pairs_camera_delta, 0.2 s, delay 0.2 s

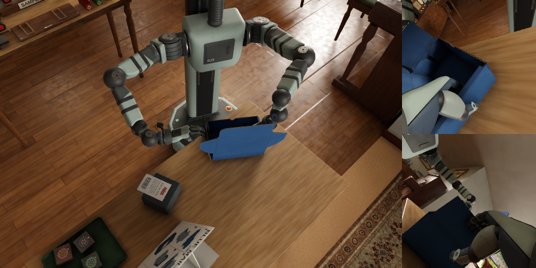R -14 7 1342, 76 26 59, 63 -49 -60, 59, tips 13 4 105, 17 75 105, 3 76 106, -11 75 102. L 266 6 1439, 28 46 84, 96 -17 -22, 4, tips 12 -32 103, 17 -49 103, 3 -49 103, -10 -46 100. Base. Camera 2017, 1 -54 -84

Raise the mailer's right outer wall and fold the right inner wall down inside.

R: position x=+35 y=-7 z=+4 rotation rx=-0.4 ry=-3.2 rz=+1.7 grip=-1 thumb thumb_x=+0 thumb_y=+0 thumb_z=+0 index index_x=+1 index_y=+0 index_z=+0 middle middle_x=+0 middle_y=-1 middle_z=-1 ring ring_x=+0 ring_y=+0 ring_z=+0 | L: position x=+1 y=+1 z=+3 rotation rx=+0.2 ry=+0.5 rz=-0.4 grip=-4 thumb thumb_x=+2 thumb_y=-32 thumb_z=-19 index index_x=+0 index_y=+17 index_z=-8 middle middle_x=+0 middle_y=+5 middle_z=-2 ring ring_x=+1 ring_y=+6 ring_z=-2 | base forward=+0 left=+0 turn_left=+0.0
